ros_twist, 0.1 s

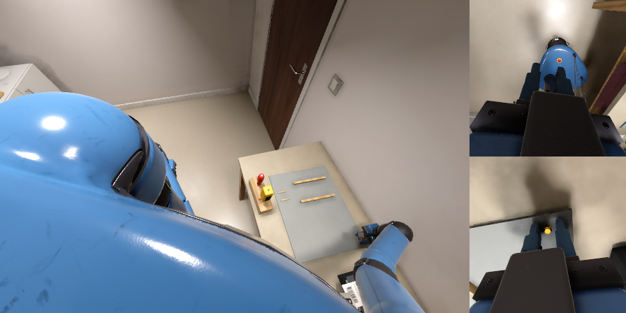R 489 -456 23, -1 0 -100, -74 -67 0, 26. L 219 471 205, 0 0 -100, 64 -77 0, 26. Base. Camera 89 35 948, 45 27 -85, 52 -86 0

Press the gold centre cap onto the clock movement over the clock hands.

right_twist: {linear: {x: 0.002, y: -0.002, z: -0.004}, angular: {x: 0.00, y: 0.00, z: 0.00}}
right_gripper: {position: 0.010}
left_twist: {linear: {x: 0.000, y: 0.000, z: 0.000}, angular: {x: 0.00, y: 0.00, z: 0.00}}
left_gripper: {position: 0.026}
cmd_vel: {linear: {x: 0.000, y: 0.000}, angular: {z: 0.00}}
